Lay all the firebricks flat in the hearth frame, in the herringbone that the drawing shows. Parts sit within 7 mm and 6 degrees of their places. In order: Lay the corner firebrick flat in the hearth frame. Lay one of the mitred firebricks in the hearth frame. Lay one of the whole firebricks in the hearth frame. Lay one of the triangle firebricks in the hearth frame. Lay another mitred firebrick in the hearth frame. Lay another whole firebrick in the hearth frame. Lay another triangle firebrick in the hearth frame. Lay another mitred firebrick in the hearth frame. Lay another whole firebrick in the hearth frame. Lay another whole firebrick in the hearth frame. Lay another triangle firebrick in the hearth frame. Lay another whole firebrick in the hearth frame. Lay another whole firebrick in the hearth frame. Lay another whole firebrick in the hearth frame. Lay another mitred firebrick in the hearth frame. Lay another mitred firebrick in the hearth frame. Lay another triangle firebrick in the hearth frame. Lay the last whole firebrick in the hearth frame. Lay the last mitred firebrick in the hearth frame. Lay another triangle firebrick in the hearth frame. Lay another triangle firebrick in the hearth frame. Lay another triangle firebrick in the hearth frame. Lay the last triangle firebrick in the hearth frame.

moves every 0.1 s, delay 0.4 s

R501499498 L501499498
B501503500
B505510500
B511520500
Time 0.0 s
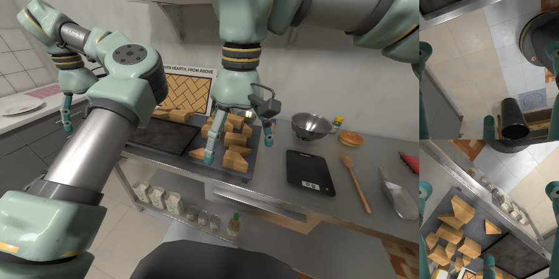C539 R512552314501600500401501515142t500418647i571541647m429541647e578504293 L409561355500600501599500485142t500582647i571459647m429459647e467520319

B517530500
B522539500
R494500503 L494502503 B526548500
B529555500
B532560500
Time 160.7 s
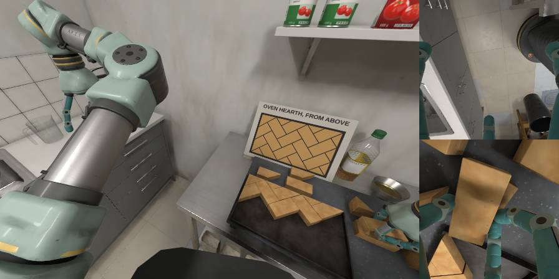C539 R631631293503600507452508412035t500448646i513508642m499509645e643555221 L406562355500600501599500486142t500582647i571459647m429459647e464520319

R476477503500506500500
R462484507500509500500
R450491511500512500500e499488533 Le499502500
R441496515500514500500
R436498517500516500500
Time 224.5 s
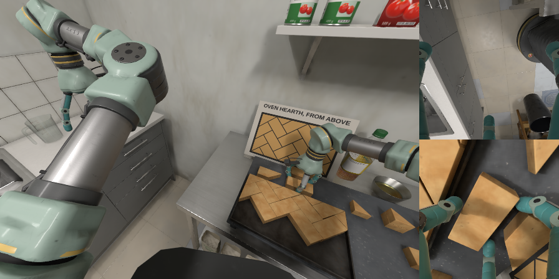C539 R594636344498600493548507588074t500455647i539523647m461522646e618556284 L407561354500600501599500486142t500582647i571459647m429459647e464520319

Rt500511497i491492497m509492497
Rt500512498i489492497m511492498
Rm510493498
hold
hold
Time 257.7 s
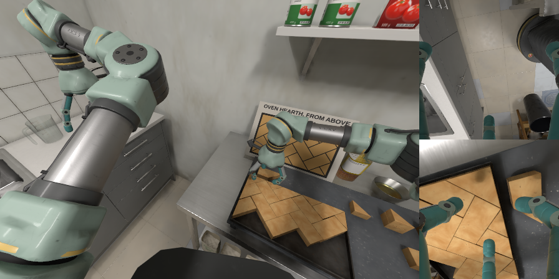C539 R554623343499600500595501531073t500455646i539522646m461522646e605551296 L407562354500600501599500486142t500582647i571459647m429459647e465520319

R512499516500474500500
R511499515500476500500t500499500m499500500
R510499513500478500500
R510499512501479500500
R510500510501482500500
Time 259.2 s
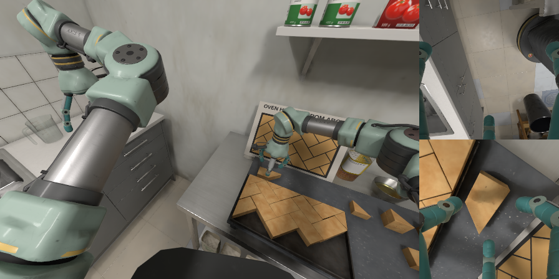C539 R566629359500600499548501588075t500454646i539523646m461523646e599552299 L407562354500600501599500486142t500582647i571459647m429459647e465520319

hold
hold
hold
R499500498
R499502497
R499504496
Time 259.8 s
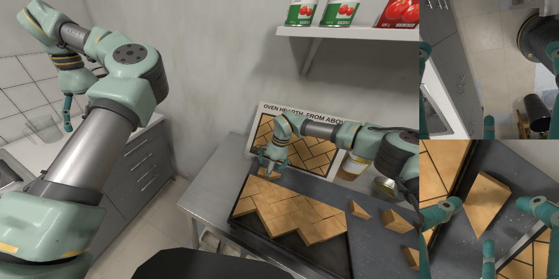C539 R566631359501600499548501588075t500454646i539523646m461523646e599553299 L407562354500600501599500486142t500582647i571459647m429459647e464520319

R499506496
R500506497
R500507497
R499506498
R499506498
R499505499
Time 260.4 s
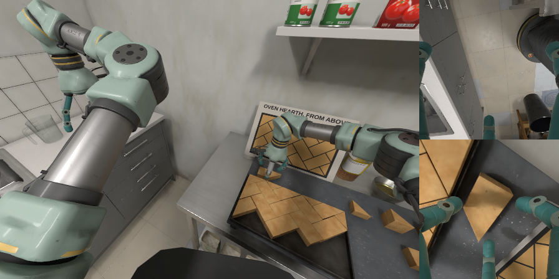C539 R565633358501600499548501588075t500454646i539523646m461523646e599554299 L407562354500600501599500486142t500582647i571459647m429459647e465520319

R500504500
R500504500
R500503500
R500503500
hold
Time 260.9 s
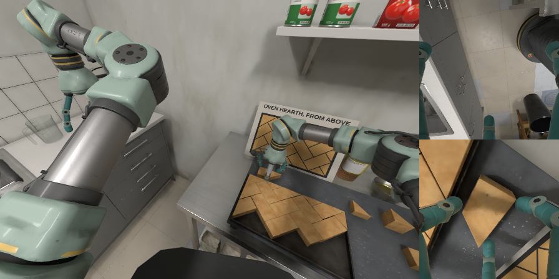C539 R565635358501600499548501588075t500454646i539523646m461523646e599556299 L407562354500600501599500486142t500582647i571459647m429459647e464520319

hold
hold
hold
Rt500508500i493496500m507496500
Rt500512500i490494500m510494500
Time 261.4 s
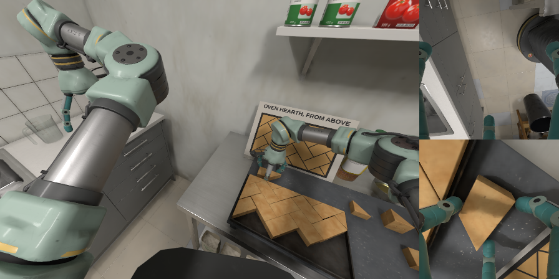C539 R566637359501600499548501588075t500454646i539523646m461523646e599557300 L407562354500600501599500486142t500582647i571459647m429459647e465520319

Rt500501500i490494500m510494500
Rt500501500i499499500m501499500
Rt500506499i497496499m503496499
Rt500512497i494494497m506494497
Ri493493497m507493497
Rt500514497i491492497m509492497
Ri492491498
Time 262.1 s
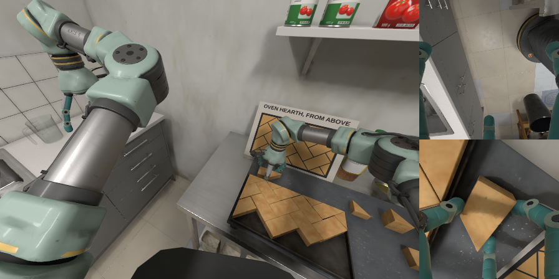C539 R566637359500600499548501588062t500458647i532519646m468519647e599557300 L407562354500600501599500486142t500582647i571459647m429459647e465520319

Rt500513498i493491498m507491498
Ri494491498m506491498
hold
hold
Ri495490498m504490498
hold
Ri491493497m509493497
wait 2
R500495498
R500490498
R500483499i495491498m505492498
R499475499
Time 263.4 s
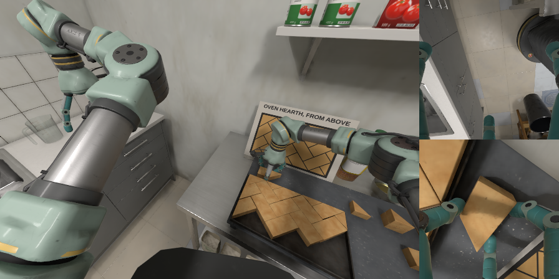C539 R566637359500600499548501588056t500459647i527519645m473519645e599557300 L407562354500600501599500486142t500582647i571459647m429459647e465520319

R498467499
R497461496500501501500
R492465483500506501500
R487473468500512500500
R481483454500517500500i496490498m504491498
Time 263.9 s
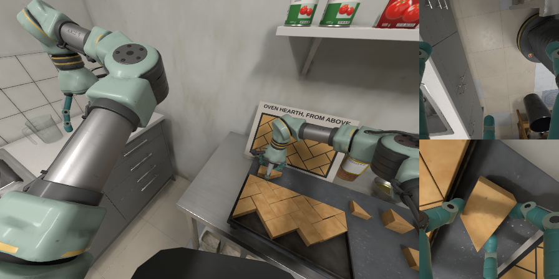C539 R566633359501600499548501588055t500459647i527519645m473519645e599553299 L407562354500600501599500486142t500582647i571459647m429459647e464520319

R476490445500521500500e520500486
R474495440500523500500e518504487
R473499437500525500500
R473500437500525500500
R474500439500525500500m503491498
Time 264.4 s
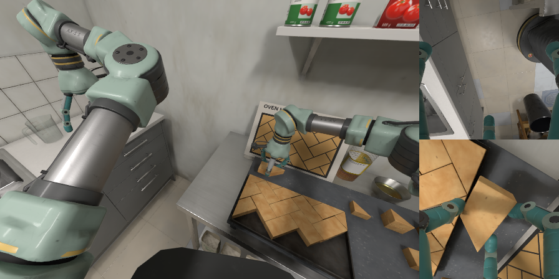C539 R562623350500600499557501582055t500459647i527518645m473519645e605547295 L407562354500600501599500486142t500582647i571459647m429459647e465520319

R475499442500523501500
R476500446499522501500
R478500450499520501500t500513497i493494497m506494498
R480500454499519500500
R483499459500517500500
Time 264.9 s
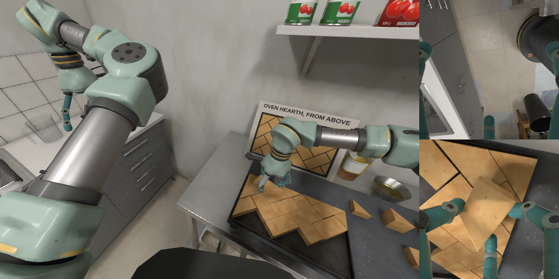C539 R553622330500600500578500563055t500459647i527518646m473518645e610548292 L407561354500600501599500486142t500582647i571459647m429459647e464520319

R485499463500515500500i495492498m506493498
R488502469500512500500
R490506475500509500500
R493510483499506500500
R496512490
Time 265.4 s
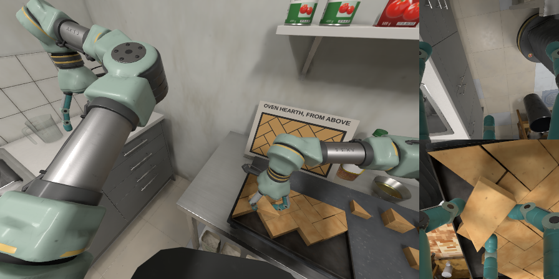C539 R545622312500600500591501541054t500459647i526519645m474519645e610551292 L407561354500600501599500486142t500582647i571459647m429459647e464520319

R498510495
R500507498
hold
R500501498m505492498
hold
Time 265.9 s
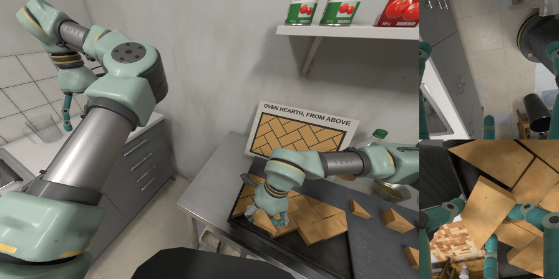C539 R541625303500600499596501529054t500459647i526519645m474519645e609556293 L407561354500600501599500486142t500582647i571459647m429459647e464520319

hold
hold
hold
R500499499
R499501499501501500500i496491498m504491498
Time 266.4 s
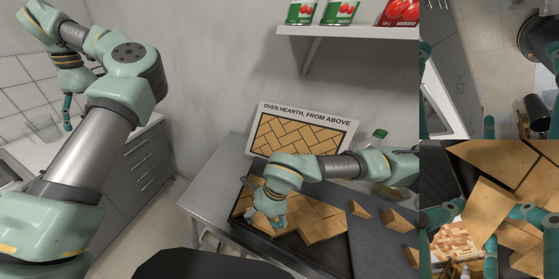C539 R541627303500600499596501529054t500459647i526519645m474519645e609557293 L407561354500600501599500486142t500582647i571459647m429459647e464520319

R499503499
R499504499
R500504499
R500504500
R501503501
R500503501
R500503501
R500503500
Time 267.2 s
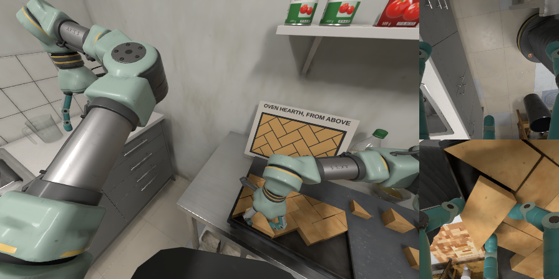C539 R541629303500600500596501528054t500459647i526518645m474519645e609558293 L407561354500600501599500486142t500582647i571459647m429459647e464520319

R500502500
hold
hold
hold
Rt500510498i497494498m504494498
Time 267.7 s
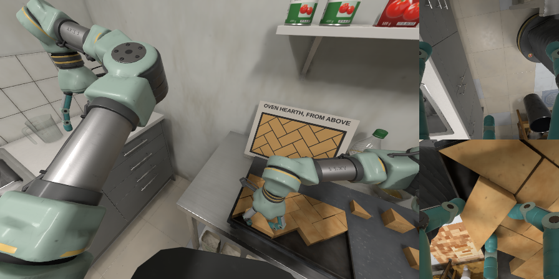C539 R541630304500600500596501528054t500459647i526518645m474519645e609559293 L407561354500600501599500486142t500582647i571459647m429459647e464520319

Rt500503500i499498500m501498500
Rt500499500i501500500m499500500
Rt500498500i502501500m498501500
Rt500497500i503502500m497501500
Rt500496500i504502500m496502500
Rt500497500i509504501m491504501
Rt500500499i509503501m491503501
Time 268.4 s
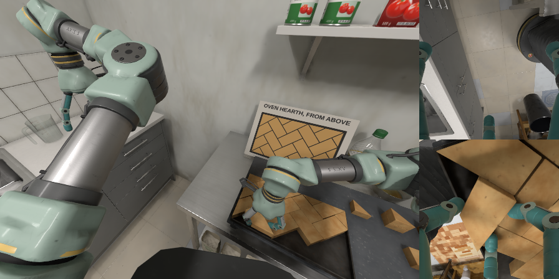C539 R541631304500600500596501528057t500457647i527519645m473519645e609559293 L407561354500600501599500486142t500582647i571459647m429459647e464520319

Ri507501501m492502501
Rm496500500
Ri502500500m498500500
hold
hold
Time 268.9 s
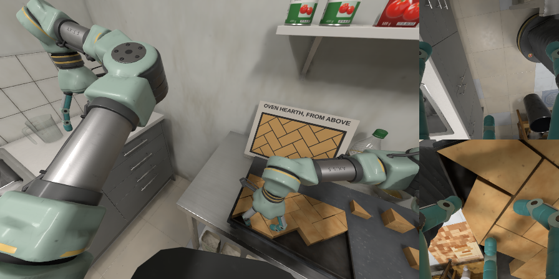C539 R541631304499600500596501528072t500454646i537523646m463523646e609559293 L407561354500600501599500486142t500582647i571459647m429459647e464520319

R500497498
R500494498
R500489498
R499484498
R499482499
R499483500499500500500
R499486500
R499490500
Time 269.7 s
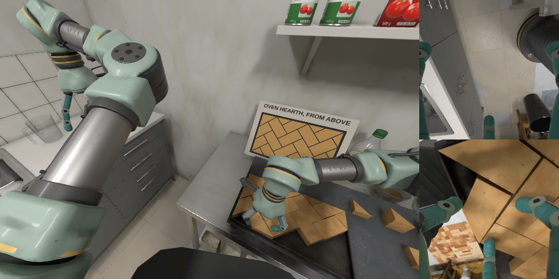C539 R541629304499600500596501528074t500455646i539523646m462523646e609558293 L407561354500600501599500486142t500582647i571459647m429459647e464520319

hold
hold
hold
hold
R504499499500501500500i499499500m501499500
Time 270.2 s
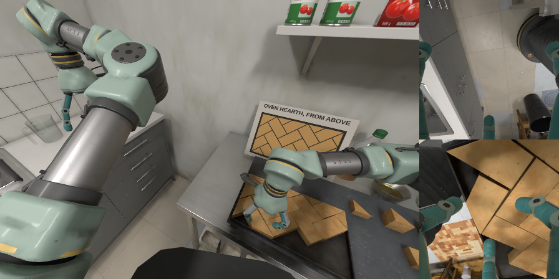C539 R541625304499600499596501528074t500455646i539523646m462523646e609555293 L407561354500600501599500486142t500582647i571459647m429459647e464520319

R509499499500503500500i500499500m500499500
R518499500500506500500t500504500i495497500m505497500
R527499501501509500500t500503500i498499500m502499500
R538499502501513500500i496498500m503498500
R549499503501516500500t500506499i492495498m508495498
R559498504500519500500t500501500i499499500m501499500
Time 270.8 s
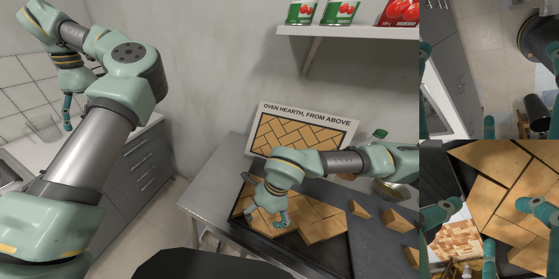C539 R542624304499600499596501527073t500455646i538522646m462522646e610554292 L407561354500600501599500486142t500582647i571459647m429459647e464520319

R566498505500521500500t500504500i495497499m505497499
R571498505500522500500t500502501i501501501m499501501
R572498506500522500500t500502500i497499500m503499500
R573499506500523500500t500505499i493496499m507496499
R574499505500523500500t500505500i497498500m503498500
